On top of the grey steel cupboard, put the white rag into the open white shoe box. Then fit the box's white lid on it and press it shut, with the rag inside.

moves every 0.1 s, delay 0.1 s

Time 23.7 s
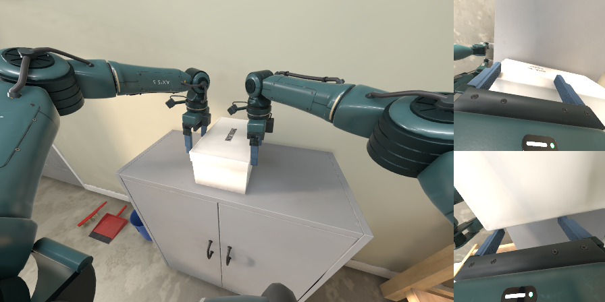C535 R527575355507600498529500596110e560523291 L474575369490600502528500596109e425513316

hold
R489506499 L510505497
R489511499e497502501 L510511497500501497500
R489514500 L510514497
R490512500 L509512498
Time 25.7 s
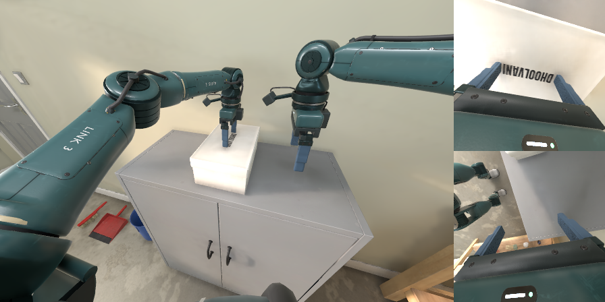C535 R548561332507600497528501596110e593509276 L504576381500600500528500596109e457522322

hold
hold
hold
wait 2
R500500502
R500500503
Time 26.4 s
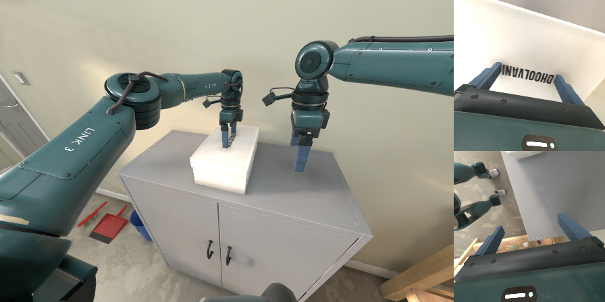C535 R548561332507600497528501596110e593509277 L504577381501600500528500596109e457522323

hold
hold
hold
L499498500
L498485499
L493469495
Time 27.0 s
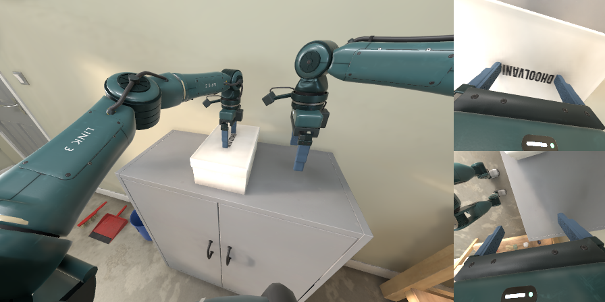C535 R548561332507600497528501596110e592509276 L504576380500600499528501596109e457522322

L486462489
L478465482
L472473478
L470476477e459478487
L472478477
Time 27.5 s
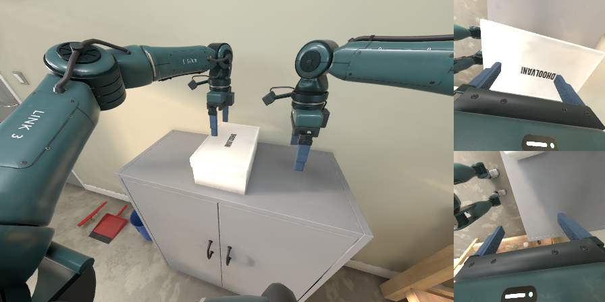C535 R548561332507600497528501596110e592509276 L494559372500600501528499596109e444511319

L478482480
L484488487
L491494494
hold
hold
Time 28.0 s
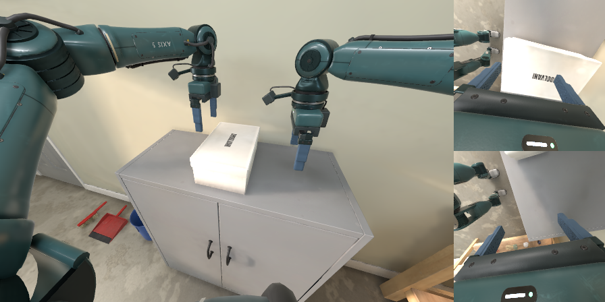C535 R548560332507600497528501596110e592509276 L485552365500600501528499596109e431505314

hold
L500500500
hold
hold
hold
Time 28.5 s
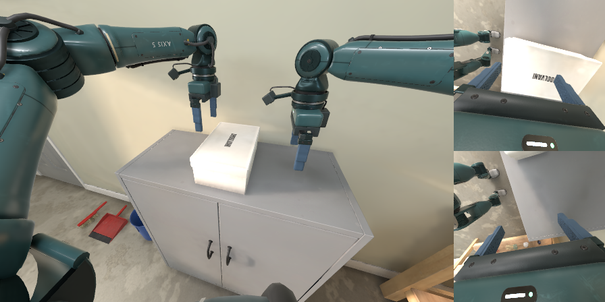C535 R548561332507600497528501596110e592509276 L485552365500600500528500596109e431505314

hold
hold
hold
hold
hold
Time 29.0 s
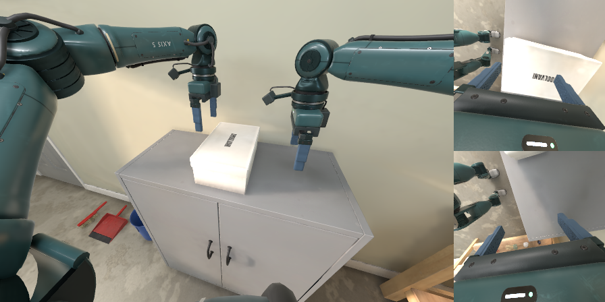C535 R548561332507600497528501596110e592509276 L485552365500600500528500596109e431505314

done
